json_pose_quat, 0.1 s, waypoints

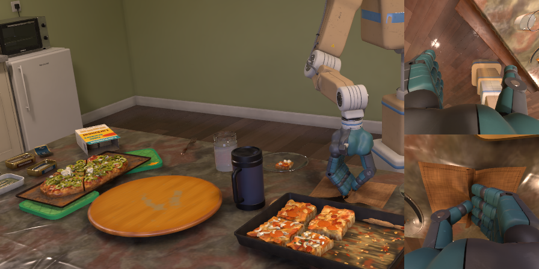R 467 -432 25, 0 -1 -100, -59 -81 1, 0, tips 0 -10 177, 43 10 182, 14 10 182, -14 10 182, -43 10 182. L 653 241 287, 0 0 -100, 0 -100 0, 156, tips 0 97 180, 43 -93 183, 14 -93 183, -14 -93 183, -43 -93 183. Camera 1952 -1021 728, -95 10 -31, 13 99 -9
{"right": {"position": [0.467, -0.432, 0.025], "rotation": [0.003, 0.950, -0.311, -0.001], "gripper": 0.000, "thumb": [0.000, -0.010, 0.177], "index": [0.043, 0.010, 0.182], "middle": [0.014, 0.010, 0.182], "ring": [-0.014, 0.010, 0.182], "little": [-0.043, 0.010, 0.182]}, "left": {"position": [0.653, 0.241, 0.287], "rotation": [0.001, -1.000, 0.000, 0.001], "gripper": 0.156, "thumb": [0.000, 0.097, 0.180], "index": [0.043, -0.093, 0.183], "middle": [0.014, -0.093, 0.183], "ring": [-0.014, -0.093, 0.183], "little": [-0.043, -0.093, 0.183]}}

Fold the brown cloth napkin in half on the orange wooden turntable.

{"right": {"position": [0.467, -0.433, 0.030], "rotation": [0.002, 0.950, -0.311, -0.001], "thumb": [0.000, 0.004, 0.170], "index": [0.043, 0.005, 0.180], "middle": [0.014, 0.005, 0.180], "ring": [-0.014, 0.005, 0.180], "little": [-0.043, 0.005, 0.180]}, "left": {"position": [0.652, 0.241, 0.287]}}
